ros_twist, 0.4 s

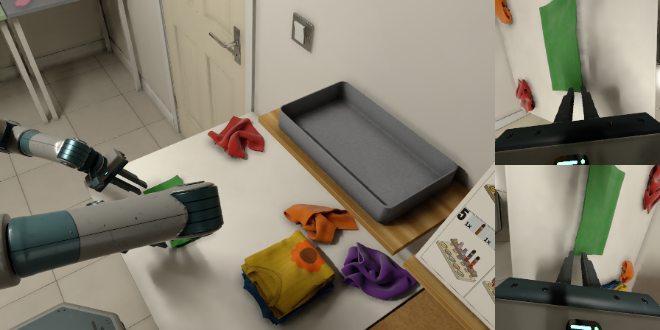R 485 -75 48, 57 0 -82, 82 0 57, 18. L 501 154 46, 56 -10 -82, -83 -1 -56, 18. Base. Camera 300 -798 1115, 37 58 -73, 84 -54 0

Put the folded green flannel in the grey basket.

right_twist: {linear: {x: -0.010, y: 0.002, z: 0.052}, angular: {x: 0.00, y: 0.36, z: 0.00}}
right_gripper: {position: 0.021}
left_twist: {linear: {x: -0.025, y: 0.033, z: 0.068}, angular: {x: -0.01, y: 0.36, z: 0.01}}
left_gripper: {position: 0.021}
cmd_vel: {linear: {x: 0.000, y: 0.000}, angular: {z: 0.000}}
